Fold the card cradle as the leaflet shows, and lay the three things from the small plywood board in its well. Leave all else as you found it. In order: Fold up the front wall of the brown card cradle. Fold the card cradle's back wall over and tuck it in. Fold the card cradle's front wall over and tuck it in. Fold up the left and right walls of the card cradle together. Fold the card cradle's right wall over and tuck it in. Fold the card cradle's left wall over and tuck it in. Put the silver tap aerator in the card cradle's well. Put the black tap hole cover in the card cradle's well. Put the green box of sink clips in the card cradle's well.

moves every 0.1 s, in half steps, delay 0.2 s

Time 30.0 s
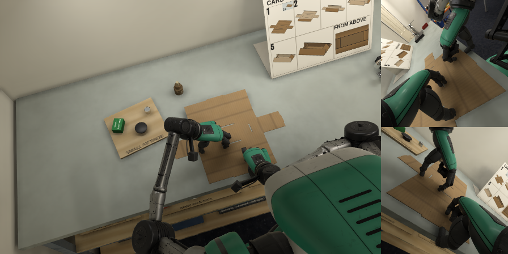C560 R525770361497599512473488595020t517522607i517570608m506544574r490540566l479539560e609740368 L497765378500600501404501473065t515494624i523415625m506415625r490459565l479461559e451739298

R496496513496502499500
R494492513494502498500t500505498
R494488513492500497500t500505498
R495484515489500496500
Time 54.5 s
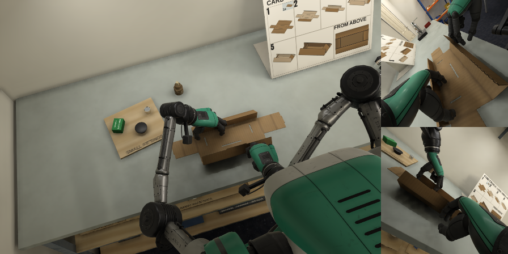C560 R528758367493596527475473593008t515536623i523560625m506558623r490540564l479539558e598686381 L494765392501600500403501475069t515496624i524412626m506412625r490459565l479461559e457734309

R483492556m500506503
R483494556496500501500m500506503e525504500
R485496552i500502501m500506502e521506501
R487500544492500497500
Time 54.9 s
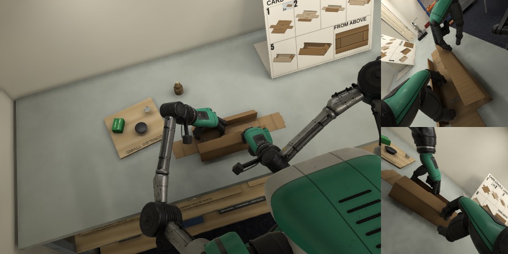C560 R525755377494597522475477594019t515530624i523563625m506564626r490540566l479539560e605685381 L494765392502600500403501475069t515496624i524412626m506412625r490459565l479461559e457734309

R490500537485500495500i500501500
R491506527477500494500i500499499
R494514519473500493500m500502500
R497522509471500492500m500501500
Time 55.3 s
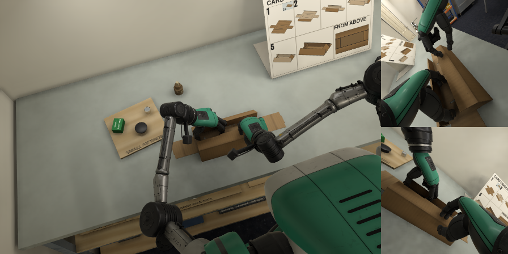C560 R523754384497599514474486596021t515530624i523565625m506567626r490540566l479539560e608685381 L494765392502600500403501475069t515496624i524412626m506412625r490459565l479461559e457734309

R499528504471500492500
R499532502471500492500m500498500
R499534502475500494500
R496534505479498495500i500499500m501496499e499508502
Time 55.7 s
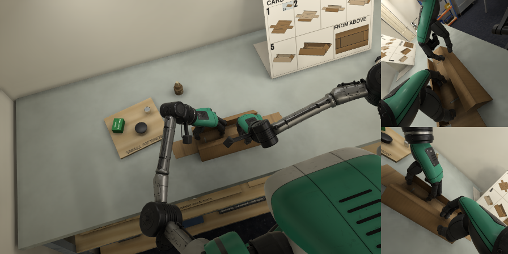C560 R523758384502600495474506597022t515530624i524565625m506569626r490540566l479539560e610688381 L494765392502600500403501475069t515496624i524412626m506413625r490459565l479461559e457734309

R497534509485498495500i500497500m500496499e495510503
R496530513485500495500i500496500m500495499e493512502
R494524517483500494500t500501500i500499500m500498499
R495520515487500496500t501508499i499498500m500497499r500500499l500500499
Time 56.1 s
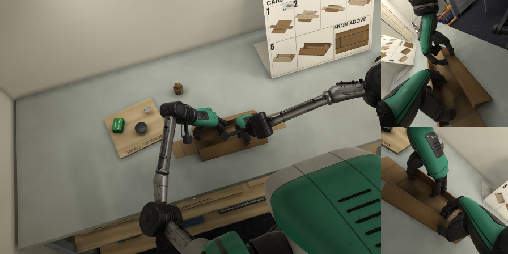C560 R523764386505598482475519595023t515527624i524565625m507565626r490540566l479539560e609690381 L494765392501600500403501475069t515496624i524412626m506412625r490459565l479461559e457734309

R497520508t501510498i499499499r500500497l500500497
R501522498506500500500
R506524489521500505500r500500497l501500497
R508526482527500507500i500498500m500497499r500501497l501501498
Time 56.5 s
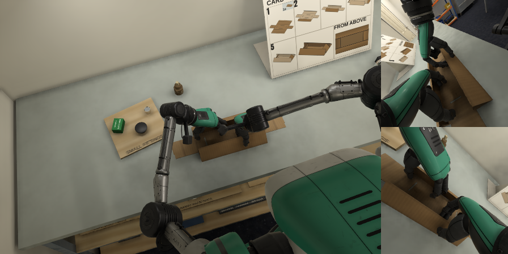C560 R522765386506598479475522594024t514526625i523565625m507565625r490540564l478539557e608691381 L494765392501600500403501474069t515496624i523412626m506412625r490459565l479461559e457734309

R509524480523500506500r500501498
R506522481516500503500
R505516485508500501500t501507499
R504514487504500499500
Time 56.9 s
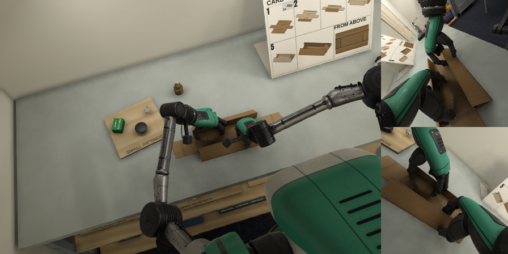C560 R523765383501600495474505596022t515531623i524568626m507568626r490541561l479540555e609691381 L494765392501600500403501474069t515496624i524412626m506412625r490459565l479461559e457734309

Rr500500501
Ri499492498m499491497
hold
Rt501505499i499490498m499489497r500501499
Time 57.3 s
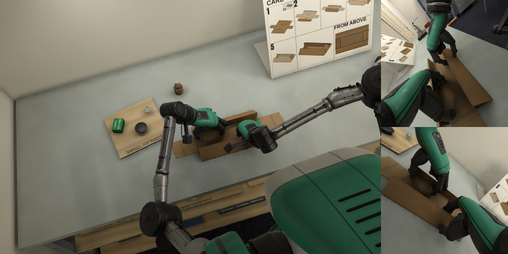C560 R523765383501600498474502597022t515534623i524570626m507570626r490541561l479540555e608691382 L494765392502600500403501475069t515496624i524412626m506412625r490459565l479461559e457734309

Rt501504499i499492498m499491497 L497534497
R501504498t500501500i500497500m500497500r500500499 L497526497t500499501i500499500m500499501
R499492504t500499500i500501500m500501500r500499501e498488499 L499518497t500500501i500498500m500498501r500500501l500500501
R499476508t500498500i500501500m500501500e505478497 L498508499t500501501i500497500m500497501
R499460508502500501500t500498500i500502500m500502500 L497498497t500502500
R502448507506496502500t500494501i500504500m500504500r500500501l500500501 L493486496m500497501
